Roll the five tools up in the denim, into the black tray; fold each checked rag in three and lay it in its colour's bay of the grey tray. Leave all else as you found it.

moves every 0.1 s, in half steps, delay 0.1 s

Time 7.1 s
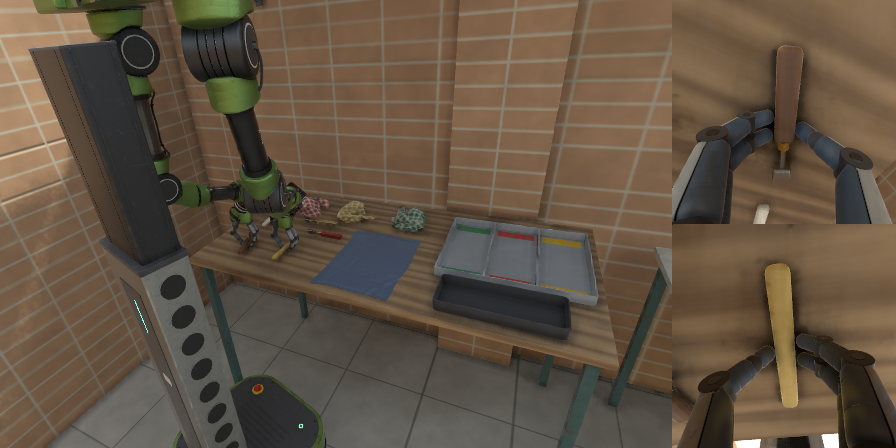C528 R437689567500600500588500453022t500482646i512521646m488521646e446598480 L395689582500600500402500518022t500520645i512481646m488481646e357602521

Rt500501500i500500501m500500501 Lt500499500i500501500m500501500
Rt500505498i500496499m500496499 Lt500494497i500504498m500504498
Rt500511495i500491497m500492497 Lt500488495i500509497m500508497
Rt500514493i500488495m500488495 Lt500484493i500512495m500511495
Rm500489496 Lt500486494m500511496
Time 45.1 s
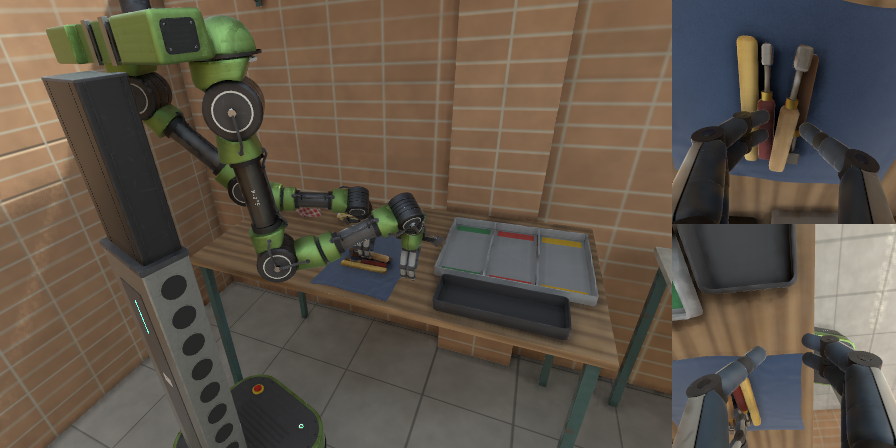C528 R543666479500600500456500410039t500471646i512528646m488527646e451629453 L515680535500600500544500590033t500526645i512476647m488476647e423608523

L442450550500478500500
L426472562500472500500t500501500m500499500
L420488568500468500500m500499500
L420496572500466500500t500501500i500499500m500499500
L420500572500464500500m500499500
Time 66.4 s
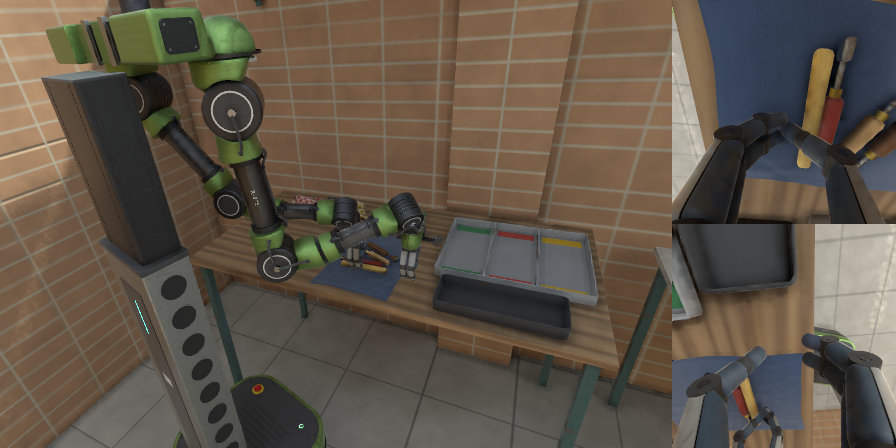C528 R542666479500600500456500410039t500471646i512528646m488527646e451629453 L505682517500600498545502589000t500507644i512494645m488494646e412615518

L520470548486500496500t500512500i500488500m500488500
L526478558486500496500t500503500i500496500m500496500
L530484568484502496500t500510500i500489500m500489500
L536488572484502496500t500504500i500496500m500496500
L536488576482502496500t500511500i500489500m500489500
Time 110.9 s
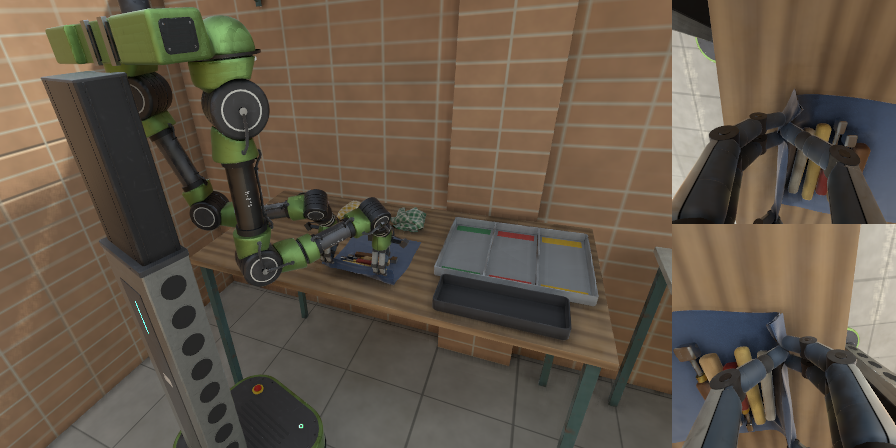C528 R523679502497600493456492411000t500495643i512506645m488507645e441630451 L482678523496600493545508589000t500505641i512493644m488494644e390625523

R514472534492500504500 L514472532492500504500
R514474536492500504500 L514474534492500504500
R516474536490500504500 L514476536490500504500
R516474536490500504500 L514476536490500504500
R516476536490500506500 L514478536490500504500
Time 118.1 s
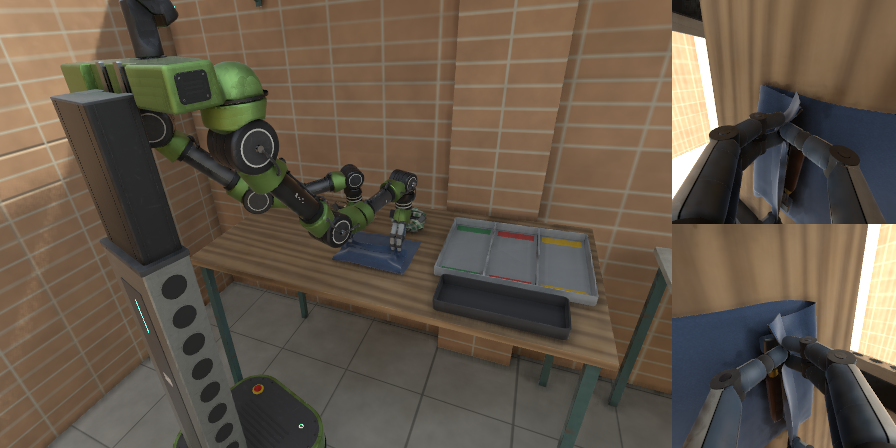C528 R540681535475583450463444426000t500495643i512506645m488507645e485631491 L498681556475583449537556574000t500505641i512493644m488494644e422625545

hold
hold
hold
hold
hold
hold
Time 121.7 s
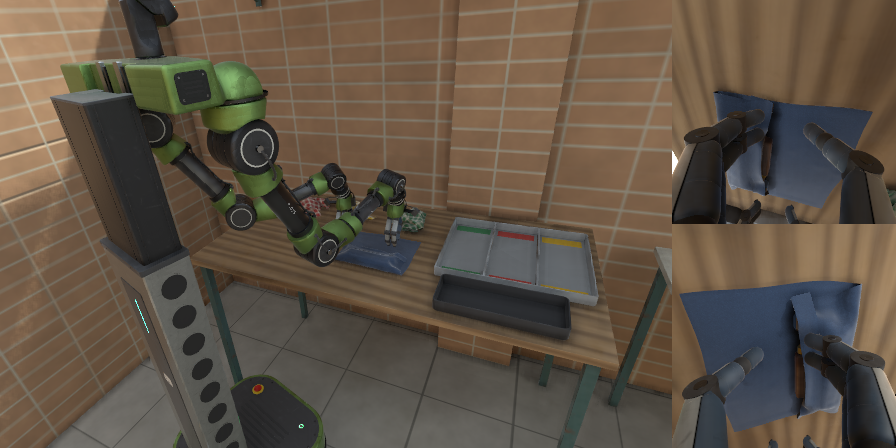C528 R538677544493599486456484412045t500468645i512531647m488530647e474640481 L496678567503598479545517587043t500531646i512470647m488470647e407637540

R422496472516500492500t500490500i500510500m500510500 L408508490502498470500t500511500i500489500m500490500
R420500472516500492500t500497500i500503500m500503500 L408510490502498470500t500503500i500496500m500497500
R422514472516500492500t500489500i500511500m500511500 L408512488500496470500t500511500i500489500m500489500
R430528472514500494500t500497500i500503500m500503500 L410510488500496472500t500503500i500497500m500496500
R450546480510500496500t500489500i500511500m500511500 L418510488500496474500t500511500i500489500m500489500
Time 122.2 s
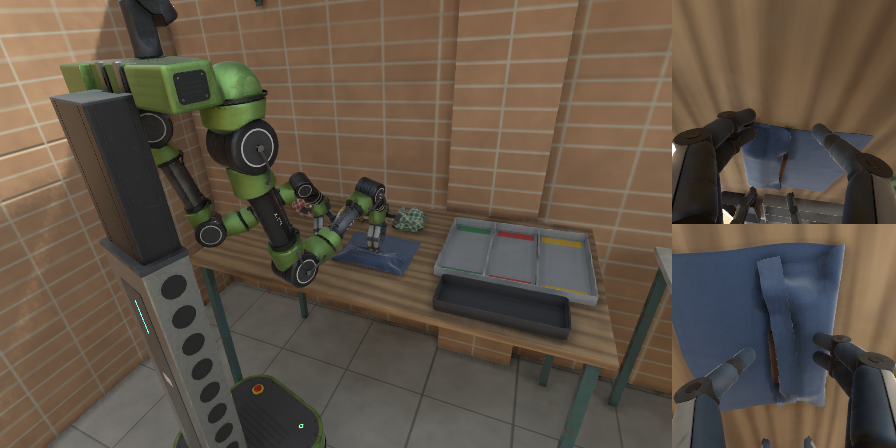C528 R523678539499600497456497410067t500457646i512541647m488541647e459647468 L479680565524595481546506589065t500542646i512460647m488460647e381647533

R470554488t500484500i500516500m500516500 L430508490500496478500t500503500i500496500m500496500
R488554496t500479500i500521500m500524500 L446506492500498482500t500511500i500489500m500489500
R496544498t500481500i500518500m500520499 L460506494500498486500t500515500i500485500m500485500
R498528498t500487499i500514499 L476504496
R498514498i500507499
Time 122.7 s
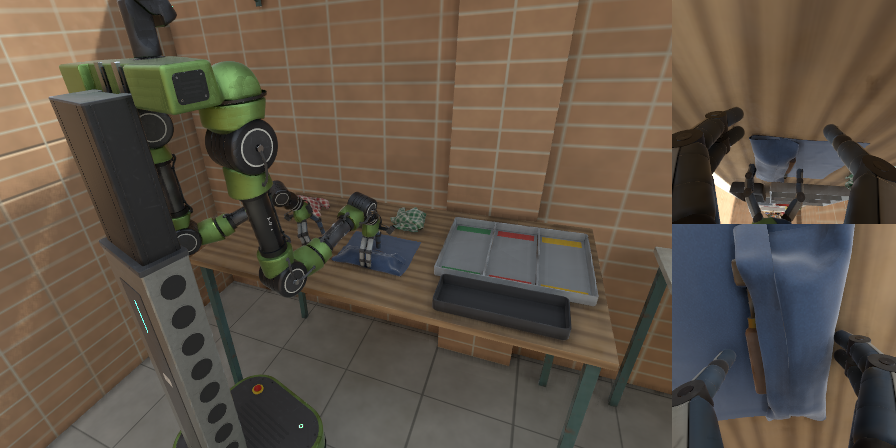C528 R518688537500600500456500410114t500434646i512564647m488566647e452649461 L467682564537591482545500589094t500556646i512445647m488445647e361650526

Rt500498500m500502500
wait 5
R500498498 L498500498
hold
hold
hold
Rt500501500i500498500m500499500
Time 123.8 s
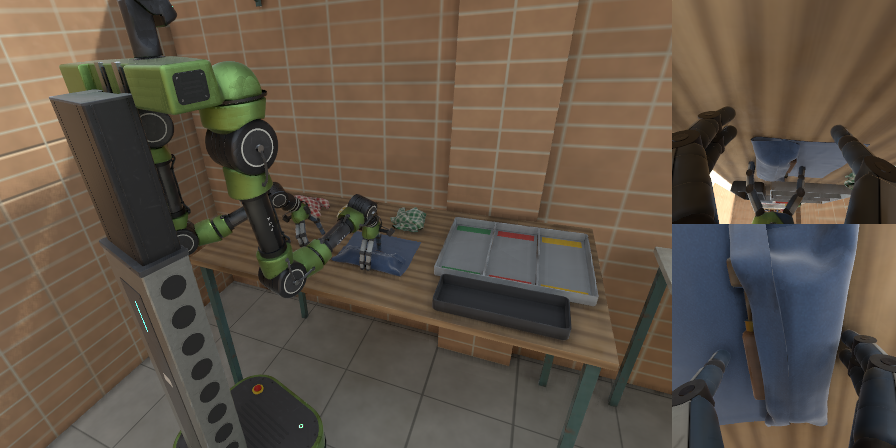C528 R518689537500600500456500410121t500430646i512569646m488569647e452649461 L466682564538591482545500590105t500562646i512440647m488440647e359650526

Rt500505501i500495501m500496501
Rt500503500i500496500m500497500
Ri500498501
Rt500505501i500496501m500496501
Rt500501500i500499500m500501500
Rt500504501i500496501m500498501
Rt500502499i500498499m500497499
Rm500497499
Rm500498499
Rt500502500i500499500
Rt500500499i500500501m500499500
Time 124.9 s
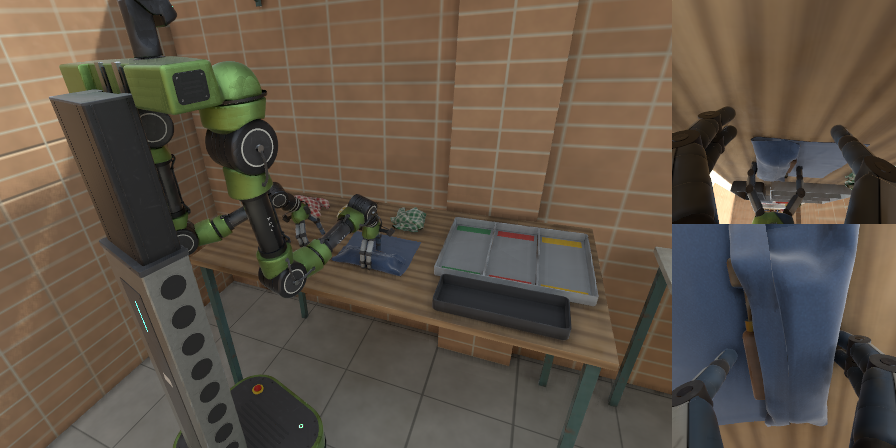C528 R518689537500600500456500410105t500439645i512561647m488561647e452649461 L466682564538591482545500590105t500562646i512440647m488440647e359650525

Rt500501500i500499500
Rt500504501i500496501m500496501
Rt500503500i500498500m500497500
Rt500502500m500499500
Rt500505500i500497500m500497500
Rt500501500i500501500m500500499
R498498498t500504500i500498500m500497500
Rt500502500i500498500
Ri500496500m500495500
Ri500496500m500496500
Ri500496500
Rt500504500i500498500
Rt500503500i500498500m500497500
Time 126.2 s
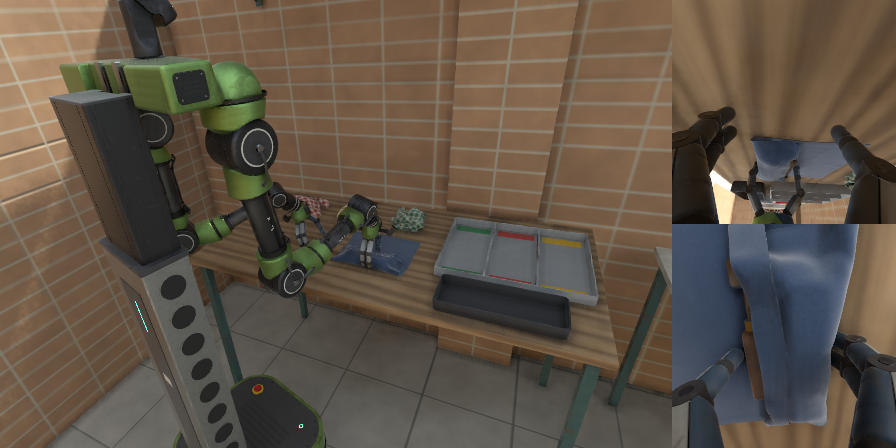C528 R518689537500600500456500410091t500446646i512554647m488553647e451649460 L466682564538591482545500590105t500562646i512440647m488440647e359650526

Rt500504500i500496500m500496500
Rt500502500m500496500
Rt500500499i500501500m500499500
Rt500504500i500498500m500497500
Rt500507500i500496500m500495500
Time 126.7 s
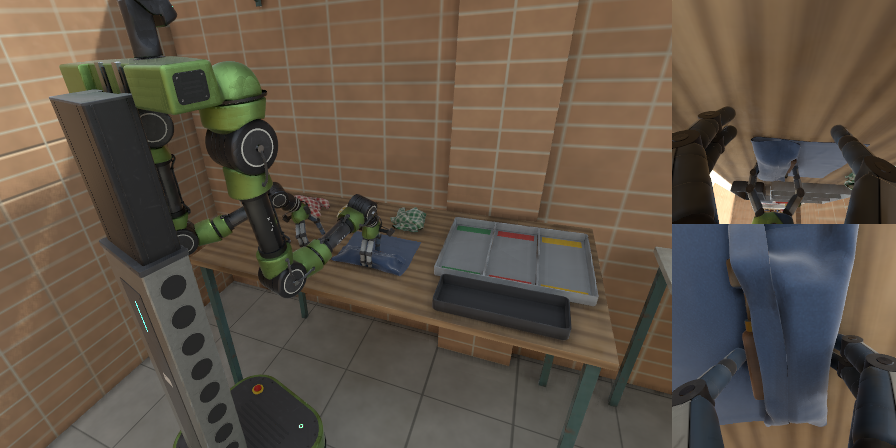C528 R518689537500600500456500410085t500449645i512552647m488550647e451649460 L466682564538591482545500590105t500562646i512440647m488440647e359650526

Ri500495500
Rt500498500i500498500m500499500
Ri500498500
hold
Rt500499500
Ri500498500
hold
Ri500497500
Rt500501500
hold
Ri500498500m500499500
R500498500498500500500t500505500i500496500m500496500
R500496502494500502500
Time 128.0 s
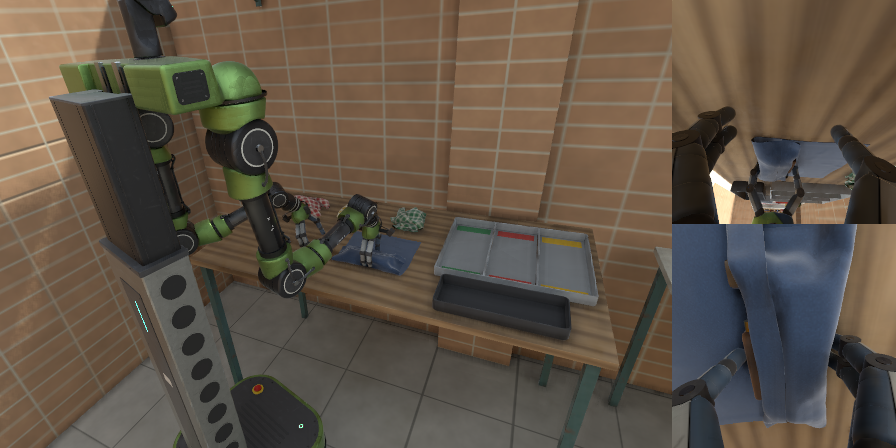C528 R518689537500600500456500410082t500450645i512549647m488549646e451649460 L466682564538591482545500590105t500562646i512440647m488440647e359650526

R502494506488500506500t500506500i500495500m500495500
R502492508484500508500
R504492508482500508500t500506500i500494500m500495500
R504490508482500508500t500505500i500495500
R502492508482500510500t500506500i500494500
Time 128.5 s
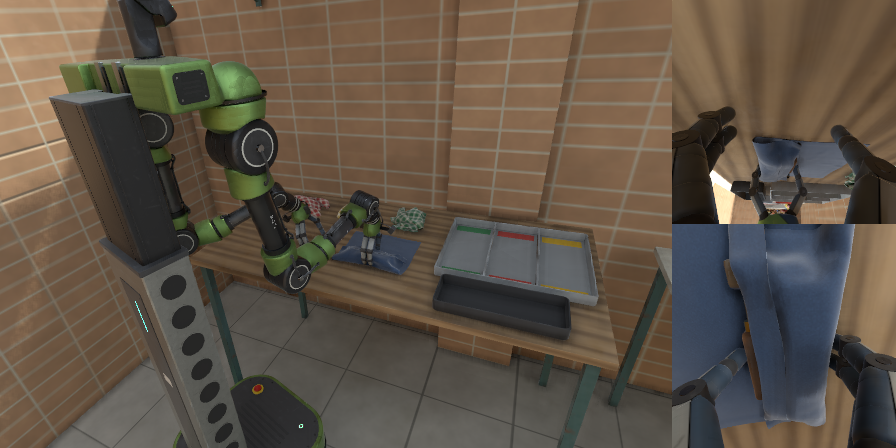C528 R519688538497600493456492411080t500451645i512549647m488548646e455648465 L466682564538591482545500590105t500562646i512440647m488440647e359650526

R502492508482500510500t500505500i500495500
R502492508480500510500t500506500i500494500
R502492506480500510500t500505500i500495500
R502492506480500510500t500506500i500494500m500494500
R504492506482500510500t500505500i500495500m500495500
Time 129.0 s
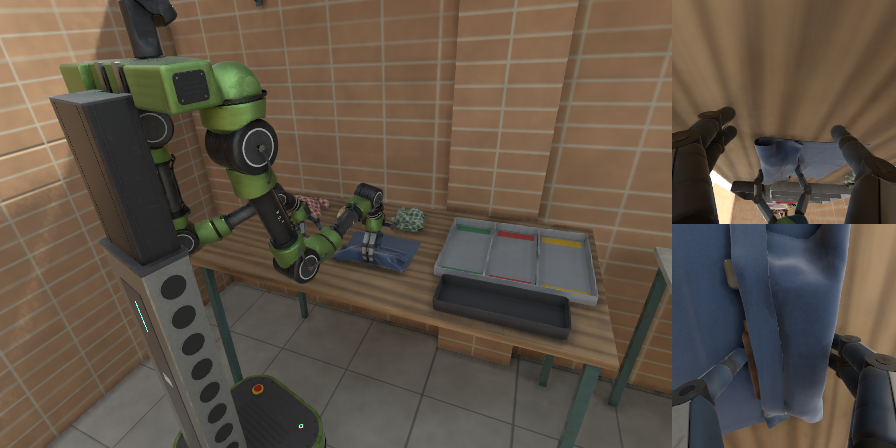C528 R519687539490598480457478413080t500451645i512549646m488548646e461646472 L466682564538591482545500590105t500562646i512440647m488440647e359650525

R504494506482500508500t500506500i500494500m500494500
R504494506482500508500t500505500i500495500m500495500
R502494506482500508500t500506500i500494500m500494500
R500494504484500508500m500494500
R500494504488500506500t500506500i500494500m500494500
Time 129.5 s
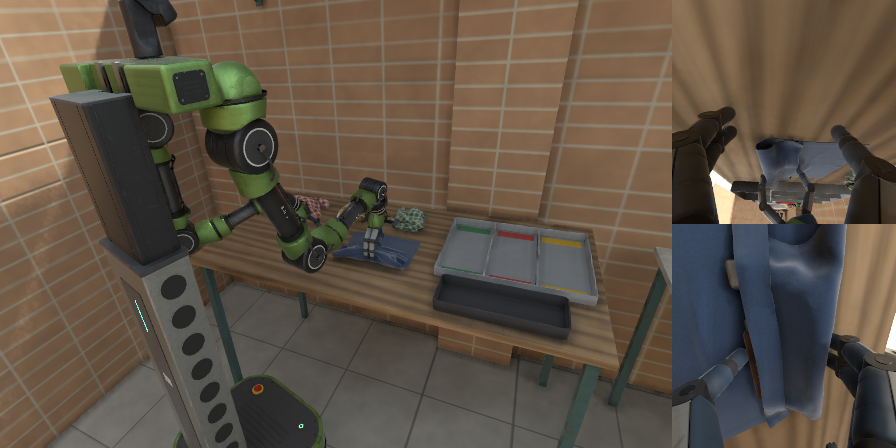C528 R520685540484594468459465416078t500452645i512547646m488547646e467643479 L466682564538591482545500590105t500562646i512440647m488440647e359650525

R500496502490500504500t500506500i500494500m500494500
Rt500507500
Rm500494500
Ri500494500
hold
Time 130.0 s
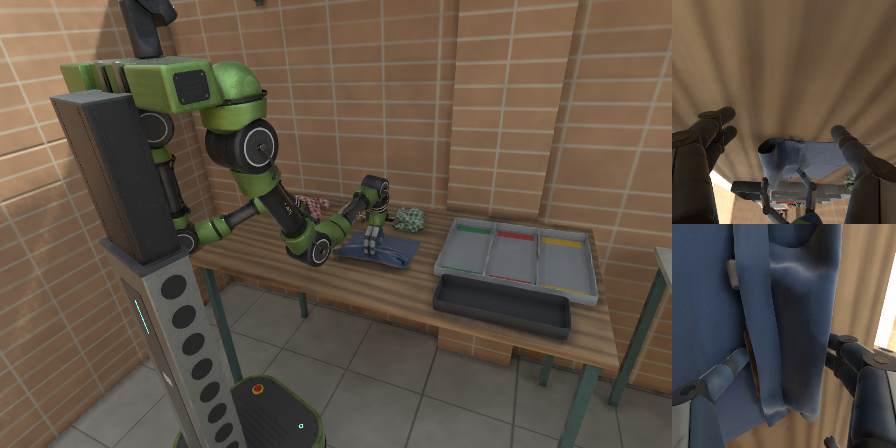C528 R520685541482591462460458419075t500453645i512546647m488545647e469641482 L466682564538591482545500590105t500562646i512440647m488440647e359650525

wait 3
R498500498
hold
hold
Rt500505500i500495500m500495500
R498500500498500502500i500496500m500496500
R500498502494500502500t500504500
R500498502492500504500i500497500m500497500
R500498504492500504500t500503501
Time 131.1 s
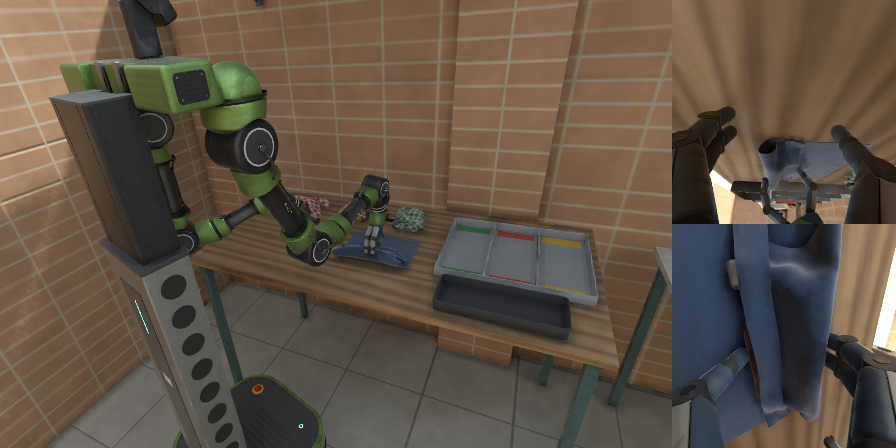C528 R520685541481590462460457419075t500453645i512546647m488545647e469641483 L466682564538591482545500590105t500562646i512440647m488440647e359650525

R502498504492500504500
R500498504492500504500
R500498502t500502500
R500500500494500502500
R500500500496500502500
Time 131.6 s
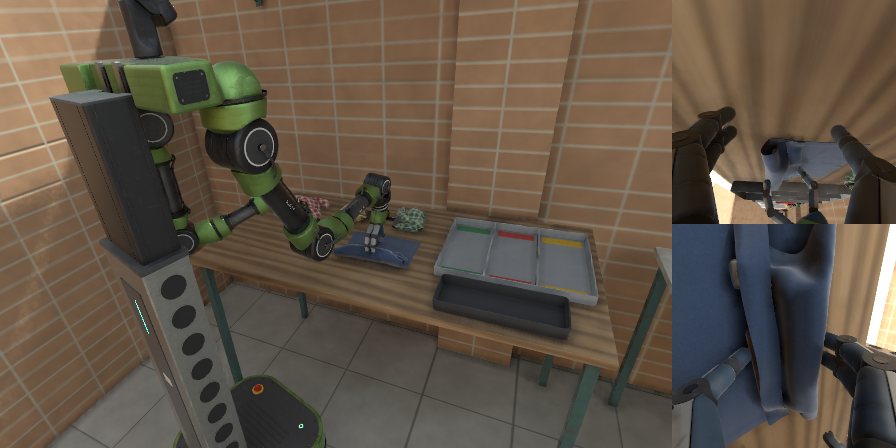C528 R521684542479588457461452421073t500455646i512545647m488544647e472639486 L466682564538591482545500590105t500562646i512440647m488440647e359650525

hold
hold
hold
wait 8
R498500500t500504500i500496500m500496500
R500500500498500500500m500495500
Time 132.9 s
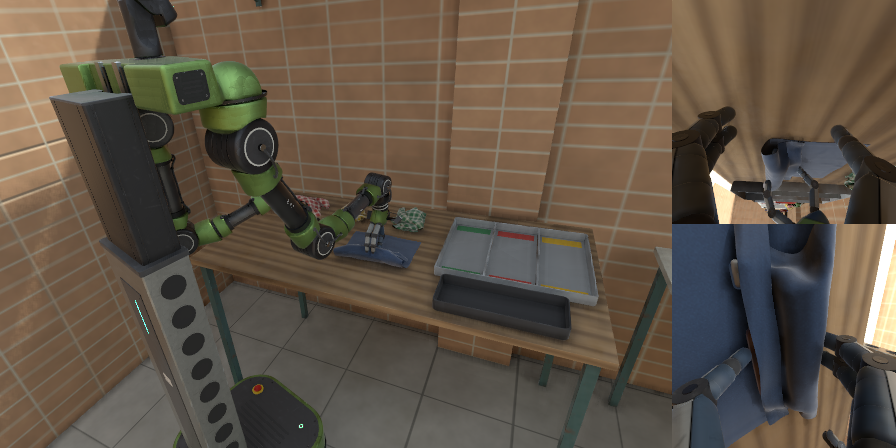C528 R521684542478587456461451422072t500455645i512545647m488544647e472638487 L466682564538591482545500590105t500562646i512440647m488440647e359650525

R500500502496500502500i500495500
R500500502t500504500m500495500
R500500504494500502500t500504500
R500500502494500502500t500505500i500496500m500495500
R500498502
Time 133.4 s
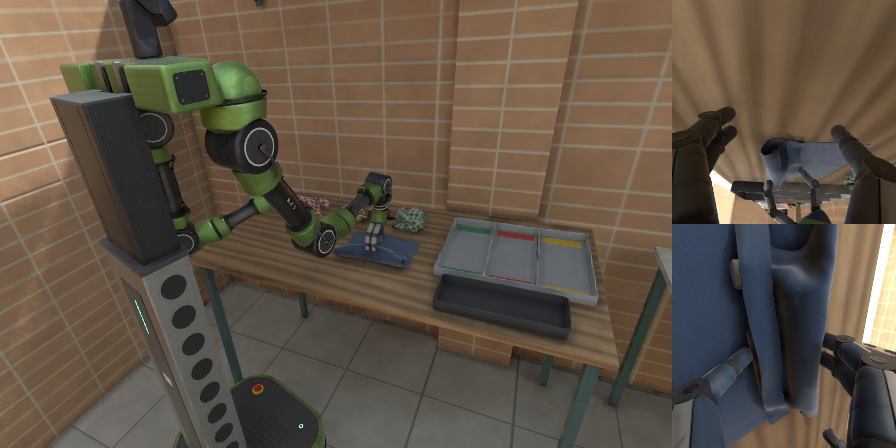C528 R521684543477586454462449423069t500457645i512543647m488543647e473637489 L466682564538591482545500590105t500562646i512440647m488440647e359650525

R500500502496500502500i500495500
Rt500504500m500495500
R500500500498500502500t500504500
Rt500505500i500496500
Rm500496500
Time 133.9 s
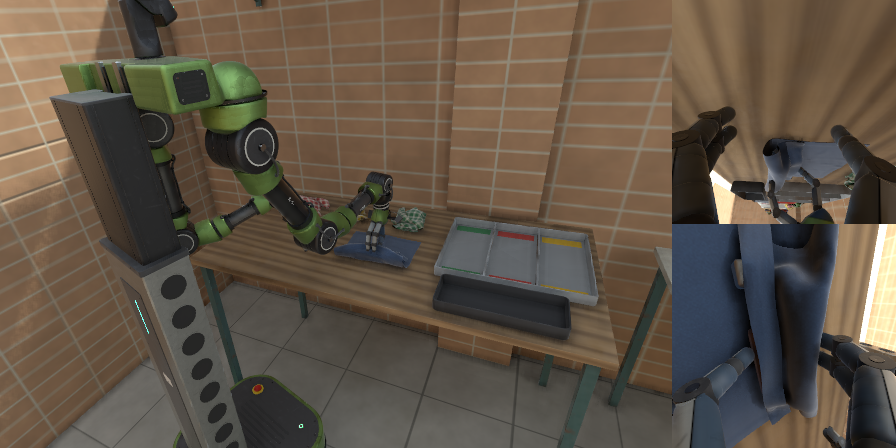C528 R522684544476584452462446424065t500459645i512541647m488540647e474636490 L466682564538591482545500590105t500562646i512440647m488440647e359650525

Ri500496500
Ri500496499m500496499
Rt500505499i500496499m500496499
Rt500505499i500496499m500496499
Rm500496500
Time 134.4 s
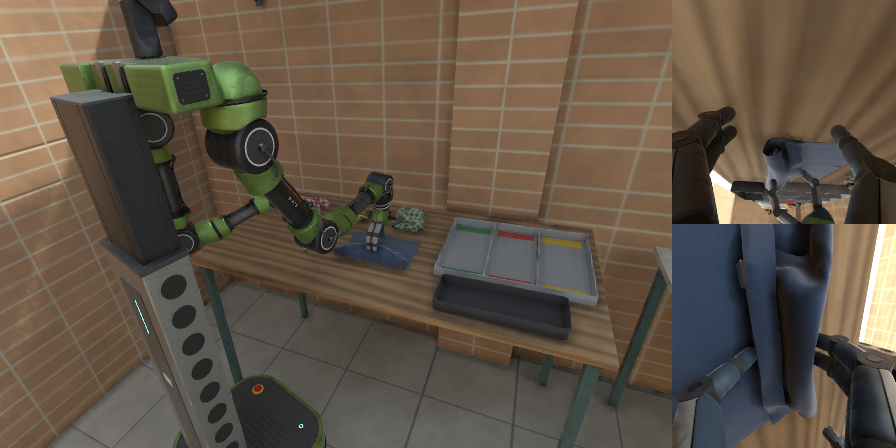C528 R522684543476584451463446425057t500462645i512536646m488536646e474636490 L466682564538591482545500590105t500562646i512440647m488440647e359650525

Rt500504500i500497500
Rt500504500i500497500m500497500
Rt500504500i500497500m500497500
Rt500504500i500497500m500497500
Rt500504500i500497500m500497500
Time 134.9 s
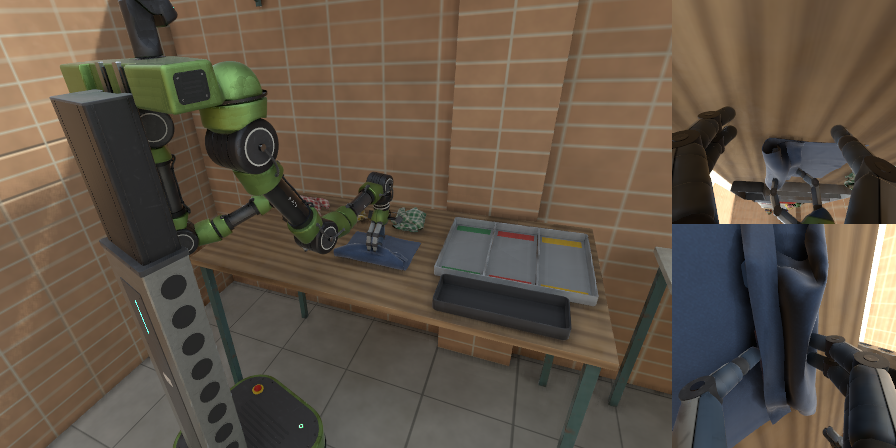C528 R522684543476584451463446425048t500467645i512532646m488531646e474636490 L466682564538591482545500590105t500562646i512440647m488440647e359650525

Rt500504500i500497500m500497500
Rt500504500i500497500
Ri500497500m500497500
Rt500504500
Rt500501500i500500501m500500501
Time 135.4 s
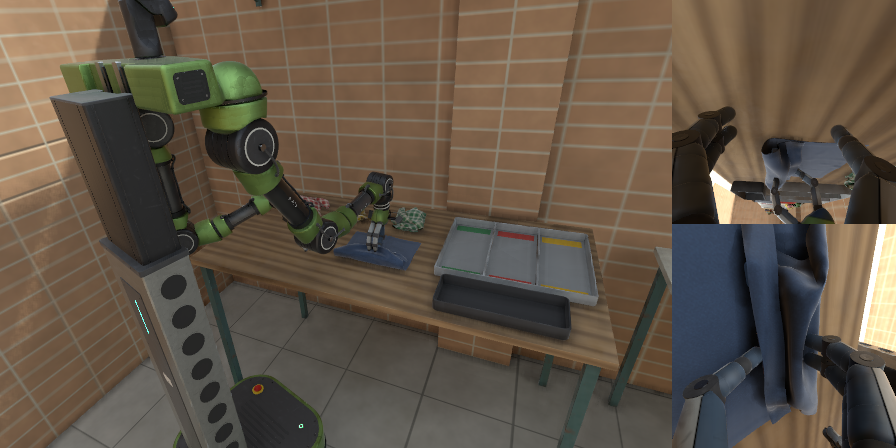C528 R522684544476584451463446425042t500469645i512529646m488529646e474636490 L466682564538591482545500590105t500562646i512440647m488440647e359650525

Rm500501500
Ri500501501
Rt500499500i500501500m500501500
R496498498t500497500i500503500m500503500
R496496496502500498500t500499500i500502500m500501500
R494496492t500491500i500508500m500508500
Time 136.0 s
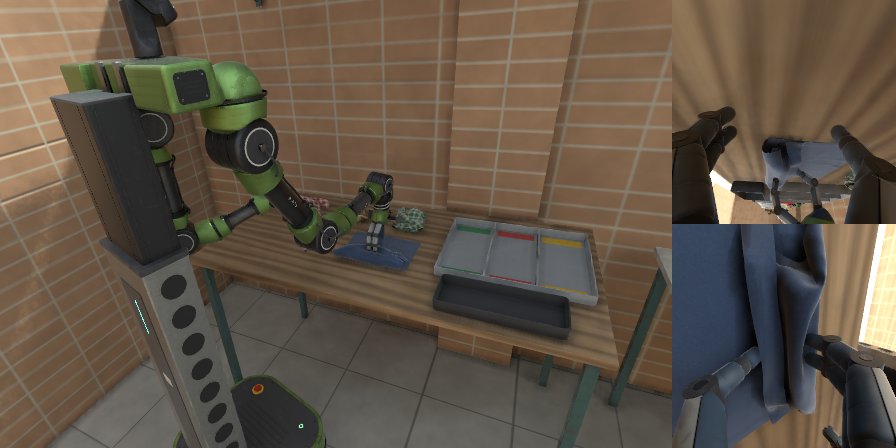C528 R522684543476584452463446425047t500467645i512531647m488531647e474636490 L466682564538591482545500590105t500562646i512440647m488440647e359650525

R494494486504500498500t500497500i500502500m500502500
R492494484506500498500t500491500i500508500m500509500
R490492484508500496500t500496500i500504500m500504500
R490492484t500491500i500509500m500510500
R490492482506500496500t500493500i500506500m500506500
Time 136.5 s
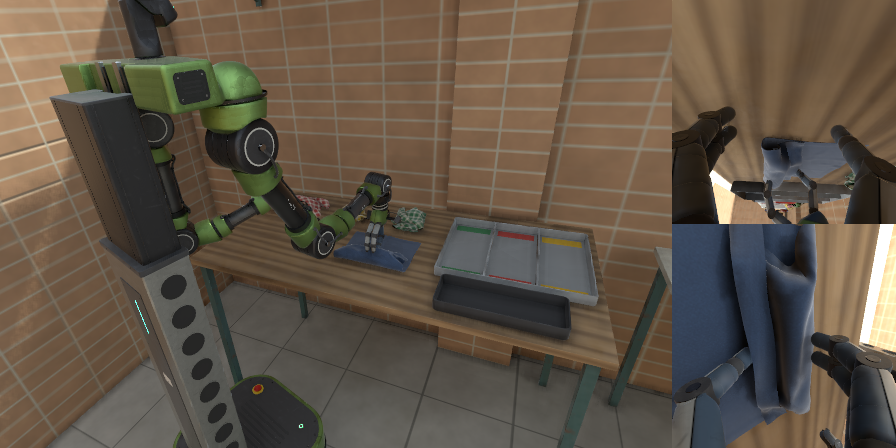C528 R520683541478586455462449423062t500459646i512538647m488538647e472638487 L466682564538591482545500590105t500562646i512440647m488440647e359650525

R490492482506500496500t500490500i500509500m500509500
R490494478506500496500t500489500
R488494476506500498500t500489499i500509500m500509500
R484496470506500498500t500490499i500505500m500505500
R482498468508500498500t500489499i500510500m500510500
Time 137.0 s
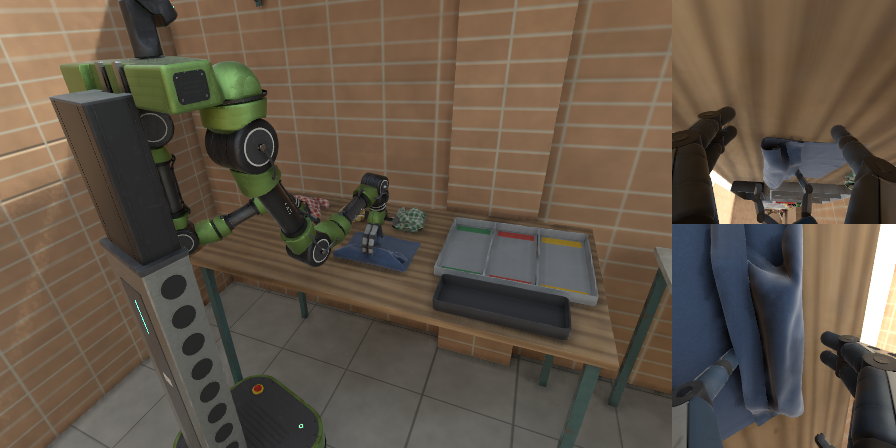C528 R519682538480589458461454421090t500442645i512549647m488549647e469641483 L466682564538591482545500590105t500562646i512440647m488440647e359650525

R482500464508500496500t500495500i500504500m500504500
R484500466t500494500i500508500m500508500
R484500470504500498500t500499500i500505499
R486500476504500498500t500499500i500505499m500505499
R490500482t500502501m500503500
